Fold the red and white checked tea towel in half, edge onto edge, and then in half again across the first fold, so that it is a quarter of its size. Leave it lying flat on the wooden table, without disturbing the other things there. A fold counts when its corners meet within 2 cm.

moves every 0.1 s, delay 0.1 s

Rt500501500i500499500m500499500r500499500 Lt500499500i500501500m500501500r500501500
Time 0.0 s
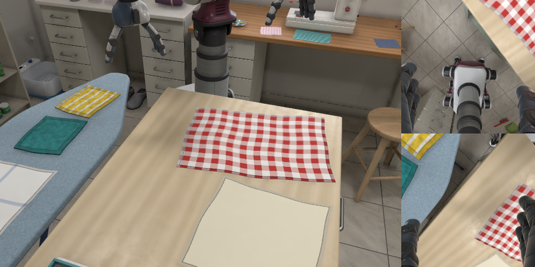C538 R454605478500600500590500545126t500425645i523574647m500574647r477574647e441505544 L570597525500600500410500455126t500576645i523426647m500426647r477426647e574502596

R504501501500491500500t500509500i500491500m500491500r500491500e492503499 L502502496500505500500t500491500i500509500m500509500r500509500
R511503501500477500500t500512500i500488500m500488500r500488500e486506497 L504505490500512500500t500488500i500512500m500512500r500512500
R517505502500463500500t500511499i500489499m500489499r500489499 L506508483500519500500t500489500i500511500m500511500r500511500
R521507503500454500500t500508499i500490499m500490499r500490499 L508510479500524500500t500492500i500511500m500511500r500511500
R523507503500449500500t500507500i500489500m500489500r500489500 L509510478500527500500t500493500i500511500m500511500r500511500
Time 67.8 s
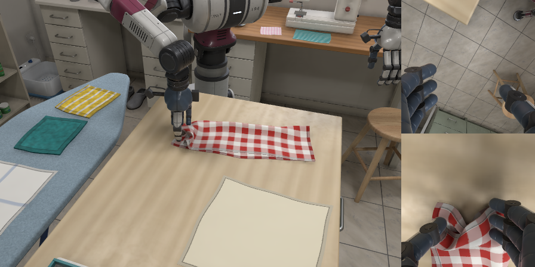C538 R485659460500600501506499600056t500462645i523536646m500536646r477536646e431564505 L637627489500600500491500600083t500551645i523450647m500450646r477450646e636580568

R500505500
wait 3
R500502500
Rm500501500
hold
Rm500502501
R500502500
Rr500501500
Rr500501501
Rm500502501
hold
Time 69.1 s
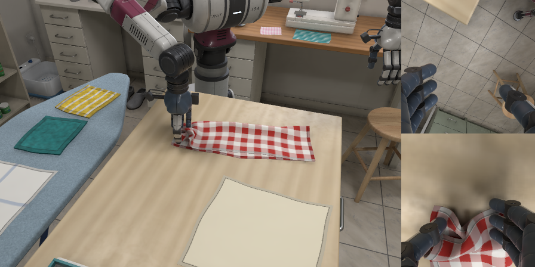C538 R485660460500600501506499600056t500462645i523536646m500536646r477536647e431565505 L637627489500600500491500600083t500551645i523450647m500450646r477450646e636580568

Rr500501500
R500503501t500492500i500509500m500512501r500510500
R500503502t500483500i500517500m500523500r500522499
R500503503t500480500i500520500m500530498r500529498
R500503503m500528497r500525497
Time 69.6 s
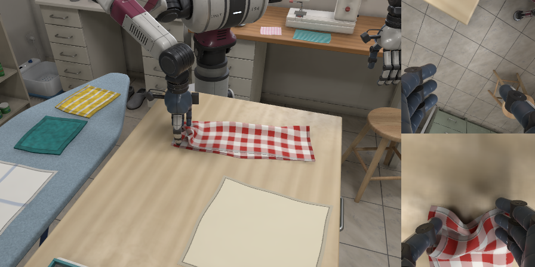C538 R485660460500600501506499600086t500449645i523551647m500553647r477555647e431565505 L637627489500600500491500600083t500551645i523450647m500450646r477450646e636580568

R500502502499500500500m500519497r500508499
Rt500493500m500507499r500496501
Rt500494499m500492501r500492501
R500501501m500488502r500494501
Rt500496499
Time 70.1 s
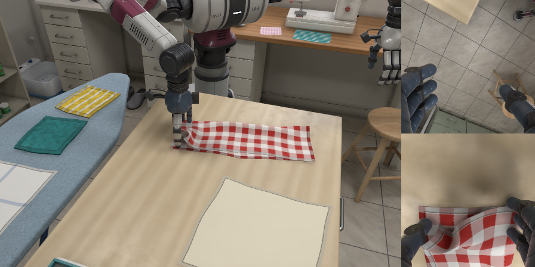C538 R485660461500600500506500600105t500440645i523557647m500563646r477559646e431564505 L637626489500600500491500600083t500551645i523450647m500450646r477450646e636580568

Rt500503501i500498501m500498502r500497501
Rt500510502i500495501m500497502r500495501
Rt500515502i500493501m500494502r500493502
Rt500516501i500493500m500492501r500492501
hold
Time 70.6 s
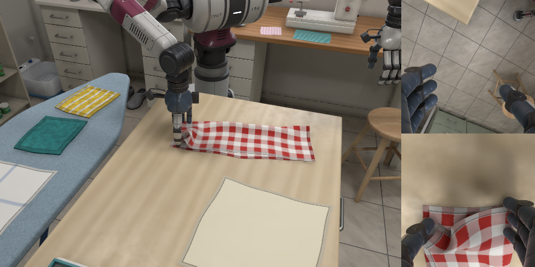C538 R485660461500600500506500600091t500449646i523551647m500558648r477554647e430564505 L637626489500600500491500600083t500551645i523450647m500450646r477450646e636580568

Rt500506500m500496500r500496500
R499503500t500501500m500498500r500498500
Rt500499500
Rt500489499
Rt500487499
Rt500488499
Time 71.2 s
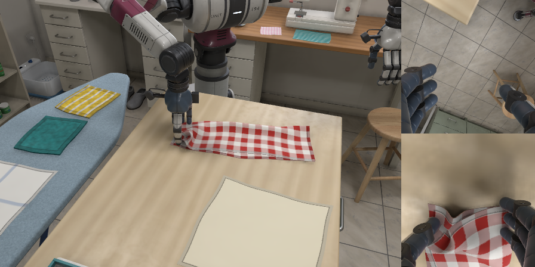C538 R485660461500600500506500600087t500451646i523549647m500556647r477552647e430564505 L637627489500600500491500600083t500551645i523450647m500450646r477450646e636580568

Rt500491500m500499500r500499500
Rt500494500
hold
hold
hold
